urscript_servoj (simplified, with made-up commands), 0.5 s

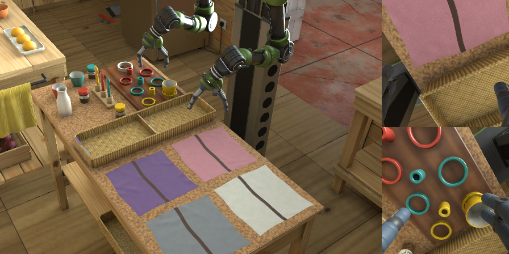R joints -23 -17 136 -31 -92 -135, 365 -160 145, 0 0 -100, -86 50 0, 94, tips 0 -56 145, 12 55 147, -12 55 147. L joints 12 -28 139 27 -77 139, 338 222 126, 5 -1 -100, 86 -51 5, 126, tips 0 75 145, 12 -74 147, -12 -74 147. Torso joints 665. Base. Camera 1288 1381 1183, -47 -63 -61, -82 58 3
right: servoj([-0.4071, -0.3028, 2.3726, -0.5430, -1.5994, -2.3556])
right: rq_move(64)
right: set_thumb([0.000, -0.056, 0.145])
right: set_index([0.012, 0.055, 0.147])
right: set_middle([-0.012, 0.055, 0.147])
left: servoj([0.2109, -0.4961, 2.4279, 0.4796, -1.3481, 2.4291])
left: rq_move(0)
left: set_thumb([0.000, 0.075, 0.145])
left: set_index([0.012, -0.074, 0.147])
left: set_middle([-0.012, -0.074, 0.147])
set_torso([0.665])
set_base([0.000, 0.000, 0.0000])

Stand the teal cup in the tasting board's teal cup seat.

right: servoj([-0.2091, -0.2436, 2.3684, -0.4830, -1.5973, -2.4737])
right: set_thumb([0.000, -0.057, 0.145])
right: set_index([0.012, 0.056, 0.147])
set_base([0.000, 0.000, -0.0002])
